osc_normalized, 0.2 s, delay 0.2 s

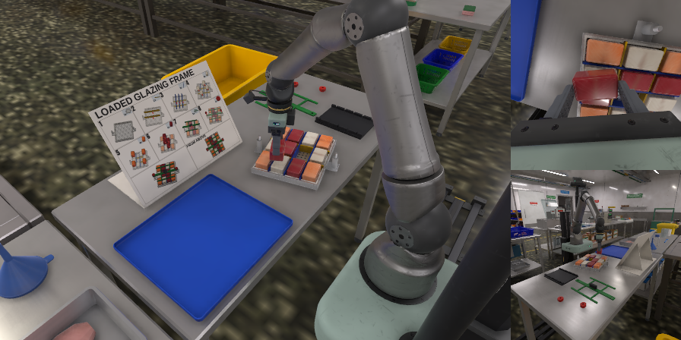R 487 -159 115, 0 0 -100, 49 -87 0, 68. Base. Camera -8 547 749, 48 -58 -65, -78 -63 -1

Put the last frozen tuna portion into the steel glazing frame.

[-0.056, -0.208, -0.030, 0.004, -0.001, -0.105, -0.20, 0.000, 0.000, 0.000]
